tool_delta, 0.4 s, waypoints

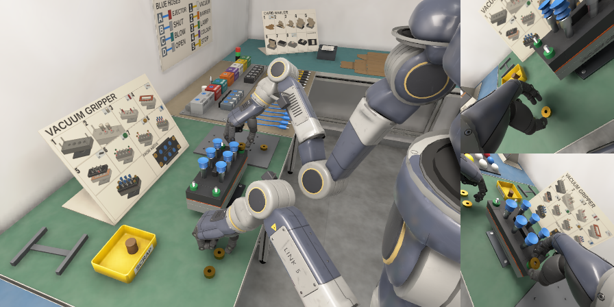R 34 474 726, -1 100 0, -98 -1 -18, 21, tips 14 26 125, 24 62 126, 6 63 126, -10 40 66, -22 39 60. L -27 566 433, 0 100 0, 92 0 -39, 37, tips 15 -21 125, 24 -73 126, 6 -73 126, -10 -40 66, -22 -39 59. Base. Camera 1411, 0 57 82, 100 0 0

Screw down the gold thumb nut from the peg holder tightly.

R501499501501500576482t503523493i498490497m499492496r500500498l501500498 L500500500500500500501t500500500i500500500m500500500r500500499l500500500 B500500500
